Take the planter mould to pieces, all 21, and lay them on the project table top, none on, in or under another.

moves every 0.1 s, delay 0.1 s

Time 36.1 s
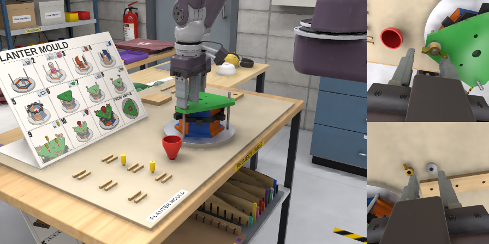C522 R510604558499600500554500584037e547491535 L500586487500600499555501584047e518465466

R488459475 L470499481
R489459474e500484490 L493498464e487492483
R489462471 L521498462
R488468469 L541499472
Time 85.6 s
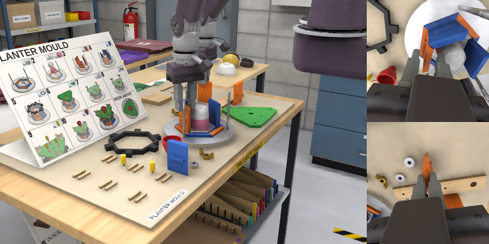C522 R517600579500600500555500584009e556494545 L500595501500600500590500544030e519476475

R501499499
L501499499
R501493498 L501492499
R501483498 L501480499
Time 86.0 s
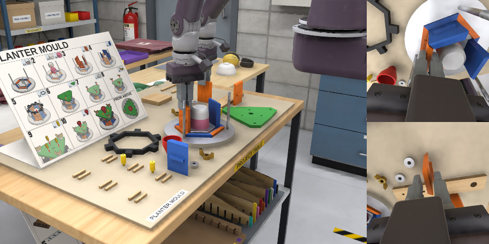C522 R517600579500600500555500584023e556494545 L500595501500600500590500544009e519476475

R501473495500501500500 L500465499
R501468488500502500500 L501454498
R502472477500505500500 L501448498
R503483465500508499500 L500446498
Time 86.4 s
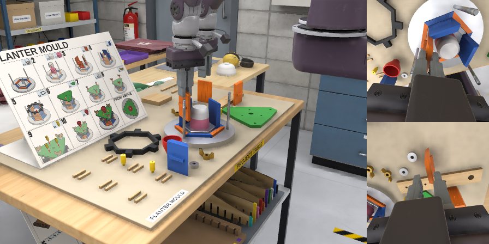C522 R517591577499600500556500583023e557485543 L500582501500600500590500544009e521465472

R503492458500509499500 L495450495500503499500
R503495456500510500500 L487457490500507499500
R503496455499510500507 L479475485499511500500
R503496455499510500500 L473498479499514500500
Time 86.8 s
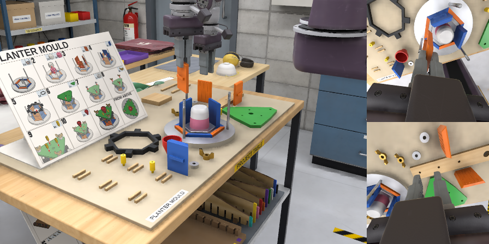C522 R518586562500600501566500575023e556475535 L497562500500600501592500540009e525451464

R503496456499510500500 L469515477499516500500
R503496456499510499500 L467520476500517501500
R503496455499510499500 L468521476500517501500
R503496455500510500500 L469521476500516501500
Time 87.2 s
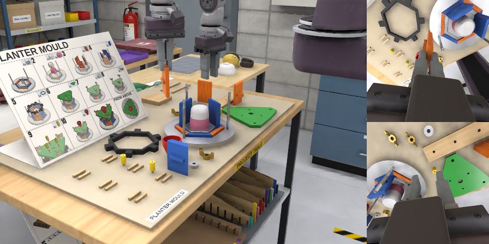C522 R519585544500600501576500565030e555469525 L485565491501600500598499519009e517455460

R504496455500510500500 L469521476500516501500
R504496456499510500500 L469520477500517501500
R504496458499510500500 L468520477500517501500
R503496461499510500500 L468520477500517501500
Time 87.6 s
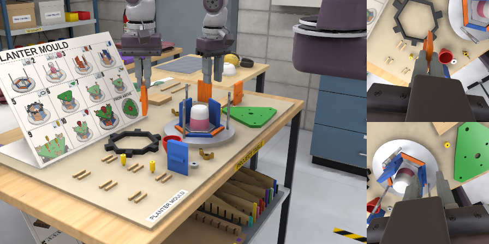C522 R520583525500600501585499553030e554465514 L472574482501600500600499495009e507463456

R503497470499507500500 L468521476500517502500
R502498484 L468521476500517502500
L469520477500516501500
L469520478500516501500
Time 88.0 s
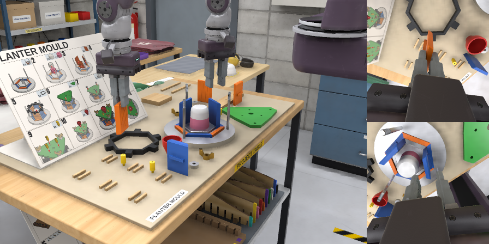C522 R520582513500600501590500545030e555463506 L458583472501600500596499471009e498473451

L470520479500516501500
L472519479500516501500
L479513484500512501500
L490506492
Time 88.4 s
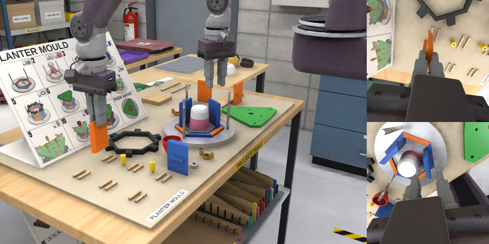C522 R520582513500600500589500545030e555463506 L445592463502600500586499450009e491486445

hold
hold
hold
hold
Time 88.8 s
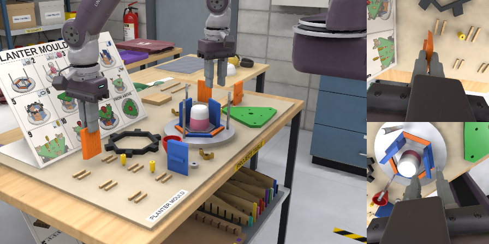C522 R520582513500600500589500545030e554463506 L442594461501600500584500445009e489488443

hold
R501500501 L501498500
R502500501
hold
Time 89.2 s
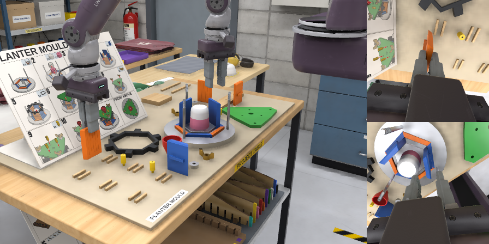C522 R520582513500600500589500545030e554463506 L442594461501600500584500446009e489488443

hold
hold
R501514501500501500500 L502507501
R500528501 L502514501500500501500
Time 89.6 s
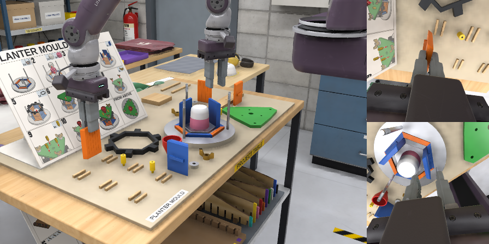C522 R520582513500600500590500545030e554463506 L442594461501600500584500446009e489488443

R500531501 L502514500
R500524501 L501508500
R501514500 L502503500
R501506499
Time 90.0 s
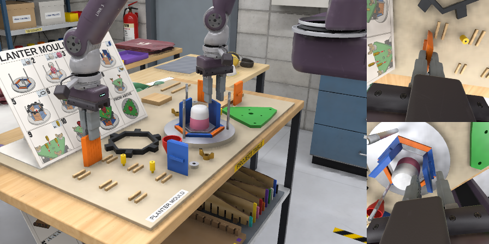C522 R520595514501600500590499544030e550473507 L442599462500600500584500445009e489493444

R500502499 L502500500
hold
hold
R501499500500500500470 L502500500500500500514
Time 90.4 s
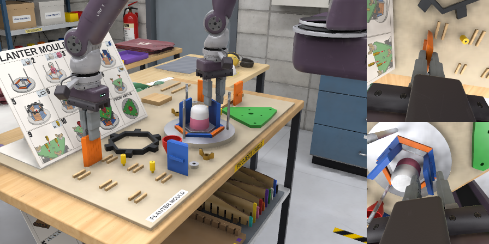C522 R520596513500600500590500544030e549474507 L442599462500600500584500446009e489493444

hold
L502500500
hold
R502497500 L501497500
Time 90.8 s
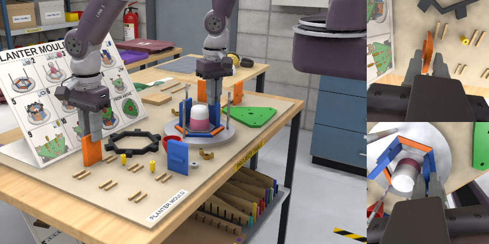C522 R520596513500600500590500544009e549474507 L442600462500600500584500446023e489493444

R502486500 L501488500
R502473501 L503478501
R502460501 L510471507
R503452501 L518472515
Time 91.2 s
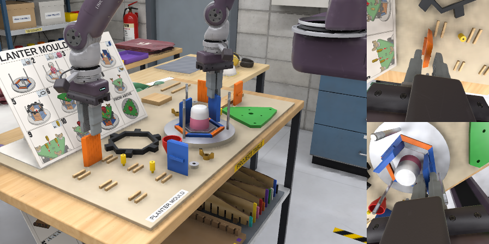C522 R520588513500600500590500544009e551470507 L443594462500600500584501446023e489489444

R504447503500499500500 L525480523
R507451507500498500500 L531490527
R516472518500495499500 L534495530
R526495529500492499500 L534495530500501499507
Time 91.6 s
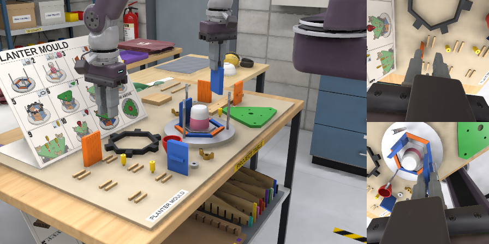C522 R521568515499600500589501546009e560454506 L454587471499600500584501446023e495479449

R532511536500490499500 L533495531
R532517538500489500500 L534495531
R533520537500489500500 L534495530
R533520537501490500500 L534495529
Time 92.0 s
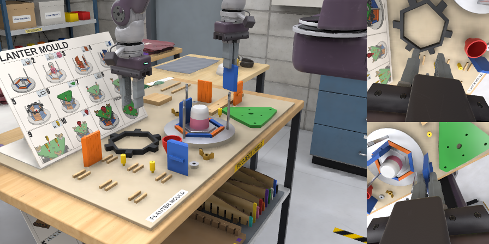C522 R534573530499600499581501558009e565453515 L467585484500600500583500445030e502474458

R533520536501490499500 L534495529
R532520537501489499500 L534495529
R533521537501489500500 L533495529
R533521537502489500500 L533496529
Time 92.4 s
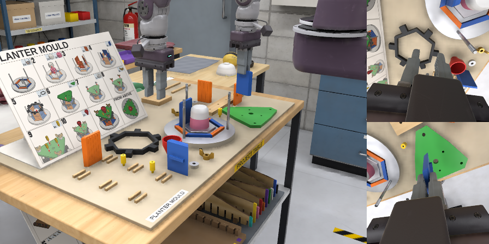C522 R547582545500600499571501570009e568458528 L481584496499600500583500445030e510471466

R533520536502489500500 L533496529
R532519536501490500500 L533495529500501499500
R530518534501490500500 L531495527
R527517530501491499500 L528496523
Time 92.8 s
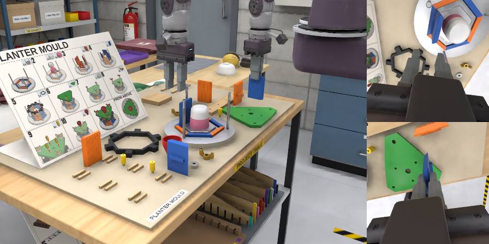C522 R561590560499600499560501580009e574465541 L495582509500600499583500444030e519470473

R517510518501495499500 L517497514
hold
R500499499
hold
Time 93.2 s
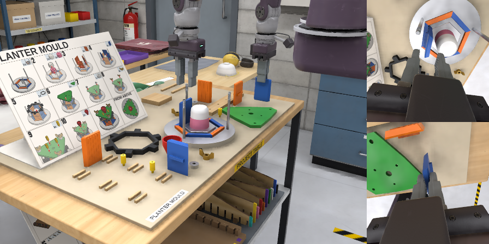C522 R566594567500600500555500584009e579470548 L501581514500600499583500444030e524470477

R500499499
hold
hold
L501499498
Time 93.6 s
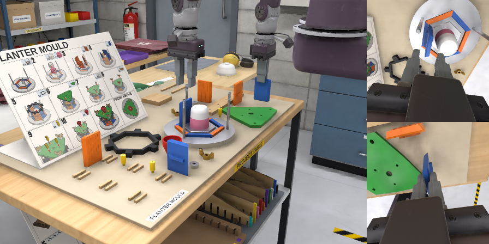C522 R566594567500600500555500584009e579470548 L501581514500600500583500444030e524470477

hold
hold
hold
hold
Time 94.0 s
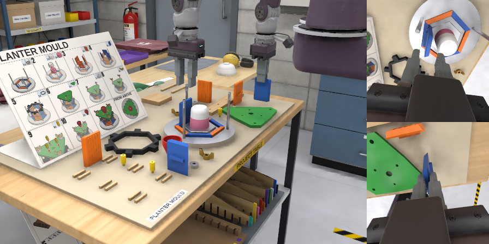C522 R566594567500600500555500584009e579470548 L501581513500600500583500444030e524470477

R500507499 L500515499
R500514498500499500500 L500530498
R499514498 L500533498
R499508499 L500525499
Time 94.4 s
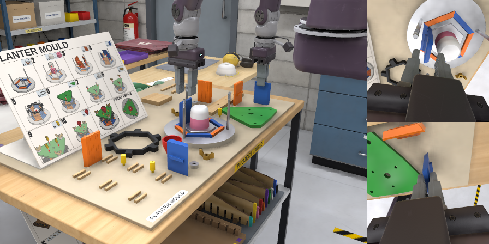C522 R566598567500600499554500584009e578473549 L501589513500600499583499444030e523475478

R500503499 L501515498501500501500
L502507497
hold
R501500498
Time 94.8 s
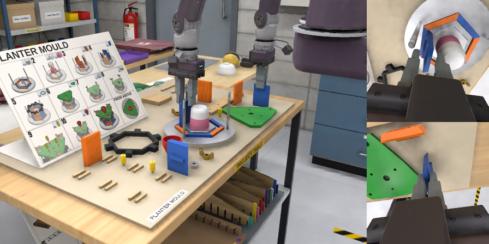C522 R566600567500600500554500584009e577475549 L501595513500600500583500444030e522480480

hold
R501500498500500500514 L501499499500500500470
hold
R501500499
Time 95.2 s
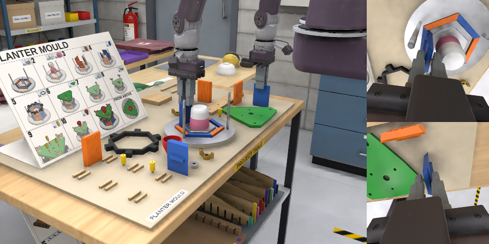C522 R566600567500600500554500584023e577475549 L501595513500600500583500444009e522481480

L500499498
R500497499 L500497498
R500486498 L500486498
R498476496 L498475495
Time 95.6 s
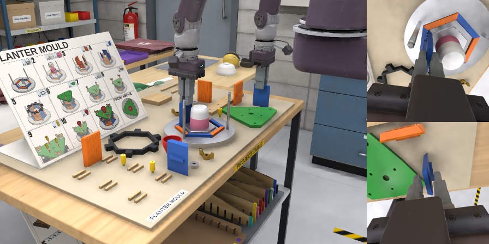C522 R566599567500600500554500584023e577475549 L501595513500600500583500444009e522480479

R489473486501502500500 L489474482
R478478474500503500500 L479481467
R470485466500504500500 L471490457500499500500
R466491463500504500500 L468496454
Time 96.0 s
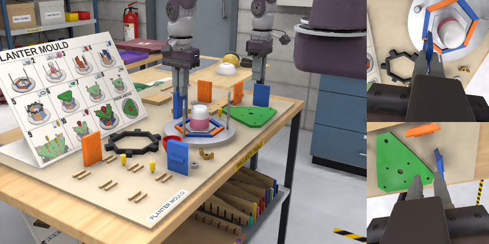C522 R560590560500600500557500582023e576466543 L495586504500600500583501444009e520472474

R465494461499505500500 L469498454
R465495462499505500540 L469498454
R466494462499505501540 L470498454
R466494461499505501540 L470498453
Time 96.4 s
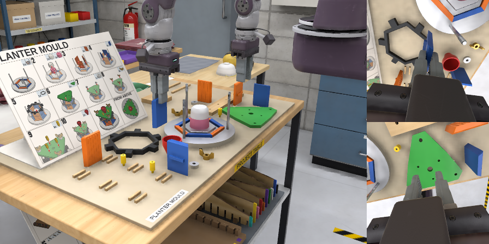C522 R545587545501600501562499578044e566464531 L482585486500600501583500445009e510468463

R466494461499505501515 L470498453
R466495461499504500500 L469498453
R465495462499504500500 L468498454
R465494462499505501500 L469498454
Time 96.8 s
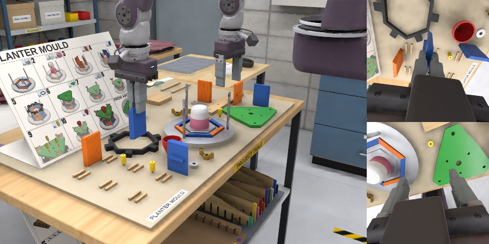C522 R530585529501600501567499574074e559464519 L469584467500600501583500445009e502468450

R466494462499505501500 L470500454
R466494462499505501500 L471504456499499501500
R468495464499504501500 L478518467
R472495469499504501500 L487530479
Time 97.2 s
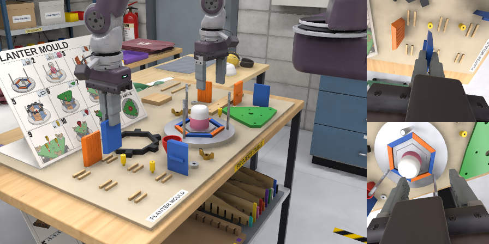C522 R516583514500600501572499569074e553465508 L456586449500600501584500446009e495471438

R483497482 L494524491
R494499494
hold
L503498500
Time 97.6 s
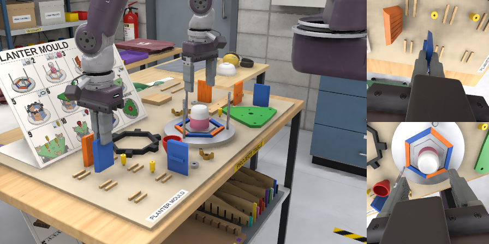C522 R509582507500600500574500567074e550467503 L453594445500600500584500446009e491479435

R502499500500500500500
hold
R500506500 L501502500
R500519501 L502505501
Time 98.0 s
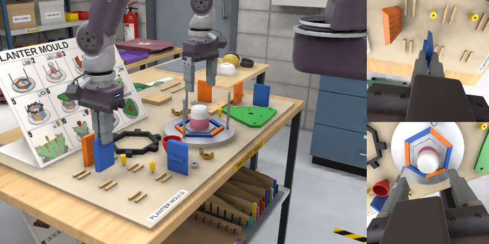C522 R509582507500600500574500567074e550467503 L453594445500600500584500446009e491479435

R501530501 L502509501
R501534501 L501511501
R502532501 L501510501
R502525500 L502506500
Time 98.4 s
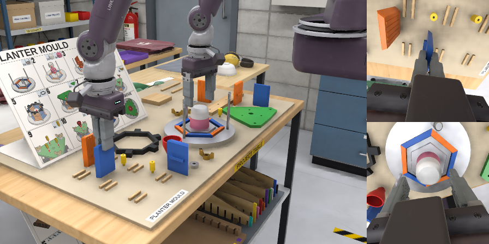C522 R509595508501600500574499567074e546476503 L453598445500600500584500446009e491482435

R502516500
R501508500 L502500500
R501503500
hold
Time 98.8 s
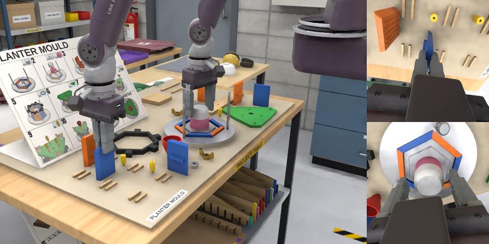C522 R509601508500600500574500567074e544482503 L453599445500600500584500446009e490483435

hold
R501499501500500500460 L502500500500500500515
R501499501500500500460 L502500500500500500514
R502499500500500500460
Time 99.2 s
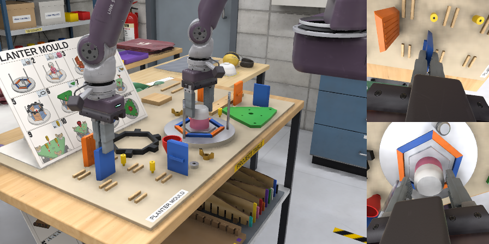C522 R509601508501600500574500567051e544483503 L453600445500600500584500446022e490483435

R501499500500500501490
R501497500500500500490 L501497500
R501486500500500500490 L501487500
R502474503 L503477502
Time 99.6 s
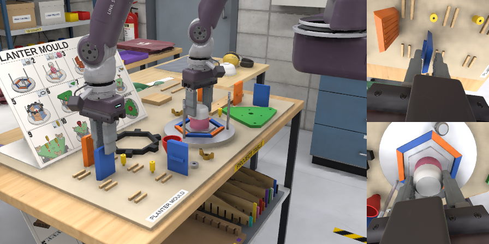C522 R509600508501600500574499567051e544482503 L453599445500600500584500446023e490483435

R505471517 L512474512500496500500
R510476535 L522477522500492500500
R512486548 L528482530500490500500
R513493555 L531488534500488499500
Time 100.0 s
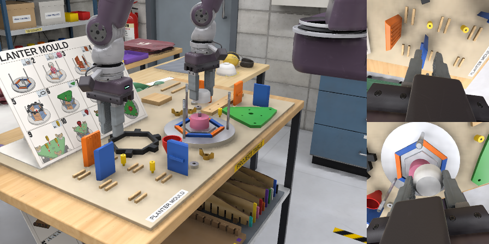C522 R511590517500600500574500567051e547474508 L459590451499600500588501452023e494474438

R513497556 L532492535500488499500
R513498556 L532492534500488499540
R514498556 L533491534501488499540
R514498555 L533491534501487500536
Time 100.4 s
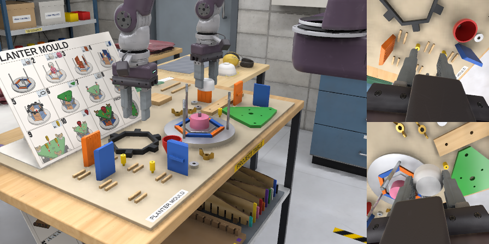C522 R517589540500600499574501567051e551473522 L472586465500600500595500468053e501468447

R513498556 L533491534500487500500
R513498557 L533492534500488499500
R513498556 L532494535501488499500
R513499556 L533495535501488499500
